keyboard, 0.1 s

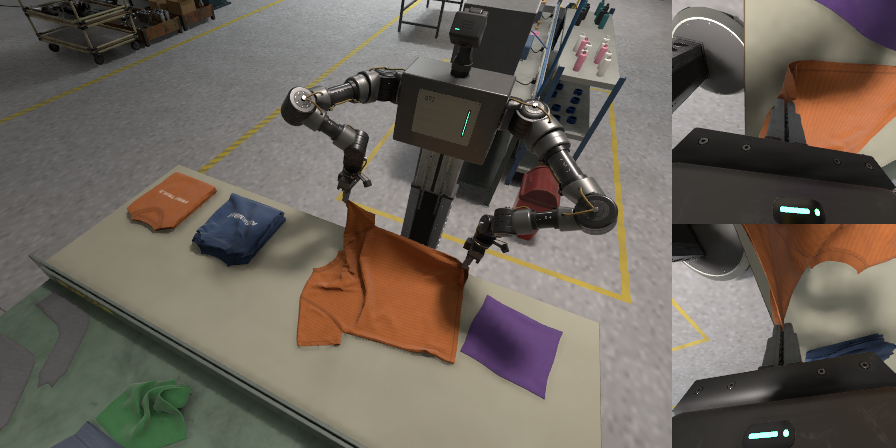R 55 969 1087, -12 99 0, -49 -7 -87, 3. L 514 1074 832, -18 98 -4, -46 -12 -88, 2. Base. Camera 2016, 1 72 70, 100 -2 0

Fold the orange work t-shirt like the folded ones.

R> a4 r10 s10 z2 L> a4 r9 s9 x1
